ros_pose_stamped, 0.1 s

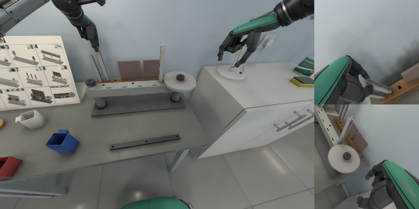R 553 -325 253, 0 0 -100, 83 55 0, 29, tips 15 16 124, 15 77 126, 6 44 74, -10 40 66, -21 39 60. L 778 190 220, 0 0 -100, -100 -6 0, 4, tips 15 -33 124, 16 -58 125, 7 -45 63, -10 -42 56, -22 -42 51. Base. Head -8 30. Camera 218 -13 410, 67 -12 -73, -13 -99 4
right_pose: {position: {x: 0.5527, y: -0.3250, z: 0.2534}, orientation: {x: 0.474, y: 0.881, z: 0.001, w: 0.002}}
right_gripper: {position: 0.0291}
right_thumb: {thumb_x: 0.0147, thumb_y: 0.0163, thumb_z: 0.1242}
right_index: {index_x: 0.0154, index_y: 0.0772, index_z: 0.1257}
right_middle: {middle_x: 0.0062, middle_y: 0.0436, middle_z: 0.0741}
right_ring: {ring_x: -0.0099, ring_y: 0.0402, ring_z: 0.0657}
right_little: {little_x: -0.0215, little_y: 0.0394, little_z: 0.0596}
left_pose: {position: {x: 0.7779, y: 0.1901, z: 0.2203}, orientation: {x: -0.727, y: 0.687, z: -0.001, w: 0.002}}
left_gripper: {position: 0.0035}
left_thumb: {thumb_x: 0.0150, thumb_y: -0.0329, thumb_z: 0.1236}
left_index: {index_x: 0.0162, index_y: -0.0582, index_z: 0.1246}
left_middle: {middle_x: 0.0069, middle_y: -0.0446, middle_z: 0.0625}
left_ring: {ring_x: -0.0099, ring_y: -0.0421, ring_z: 0.0565}
left_little: {little_x: -0.0215, little_y: -0.0419, little_z: 0.0509}
base: {forward: 0.0000, left: 0.0000, turn_left: 0.000}
head: {pan: -0.139, tilt: 0.524}

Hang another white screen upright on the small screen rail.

right_pose: {position: {x: 0.5527, y: -0.3251, z: 0.2535}, orientation: {x: 0.474, y: 0.881, z: 0.001, w: 0.002}}
right_gripper: {position: 0.0289}
right_thumb: {thumb_x: 0.0147, thumb_y: 0.0161, thumb_z: 0.1242}
right_index: {index_x: 0.0154, index_y: 0.0777, index_z: 0.1257}
right_middle: {middle_x: 0.0062, middle_y: 0.0431, middle_z: 0.0737}
right_ring: {ring_x: -0.0099, ring_y: 0.0401, ring_z: 0.0656}
right_little: {little_x: -0.0212, little_y: 0.0393, little_z: 0.0589}
left_pose: {position: {x: 0.7779, y: 0.1901, z: 0.2265}, orientation: {x: -0.727, y: 0.686, z: -0.001, w: 0.002}}
left_gripper: {position: 0.0000}
left_thumb: {thumb_x: 0.0171, thumb_y: -0.0501, thumb_z: 0.1180}
left_index: {index_x: 0.0188, index_y: -0.0420, index_z: 0.1182}
left_middle: {middle_x: 0.0069, middle_y: -0.0446, middle_z: 0.0624}
left_ring: {ring_x: -0.0100, ring_y: -0.0423, ring_z: 0.0564}
left_little: {little_x: -0.0213, little_y: -0.0419, little_z: 0.0507}
